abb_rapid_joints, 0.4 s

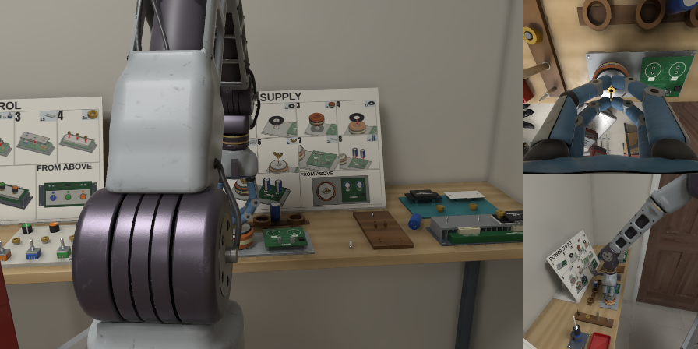R joints -26 33 109 2 38 81, 762 237 69, -1 2 -100, 56 -83 -2, 0, tips 18 -5 145, 18 7 144, -18 7 144, -18 -7 144. Torso joints 380. Base. Camera -15 -300 476, 81 49 -32, 51 -86 -2
MoveAbsJ [-26.3,33.0,109.4,1.7,37.6,80.8], vmax, fine, tool0;
g_MoveTo 0.0;
Set_thumb [18.3,-4.8,144.7];
Set_index [18.4,7.4,144.0];
Set_middle [-18.4,6.5,143.9];
Set_ring [-18.4,-6.8,143.8];
Set_torso [380.0];
Set_base [0.0,0.0,0.0];

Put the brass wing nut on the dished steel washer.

MoveAbsJ [-26.3,33.6,109.4,1.7,37.0,80.8], vmax, fine, tool0;
Set_thumb [17.7,4.4,140.1];
Set_index [18.4,-4.9,138.0];
Set_middle [-18.4,-5.9,137.8];
Set_ring [-18.4,5.7,137.8];
Set_base [-0.2,-0.2,0.0];
